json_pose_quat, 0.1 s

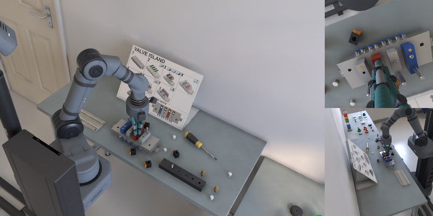R 403 -14 931, 0 0 -100, -39 92 0, 7. Base. Camera -434 -607 2087, 63 35 -69, 55 -83 7
{"arm": {"position": [0.403, -0.014, 0.931], "rotation": [0.000, -0.199, 0.980, -0.002], "gripper": 0.007}, "base": [0.000, 0.000, 0.000]}

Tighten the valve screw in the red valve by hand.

{"arm": {"position": [0.403, -0.016, 0.931], "rotation": [0.000, 0.039, 0.999, -0.002], "gripper": 0.000}}
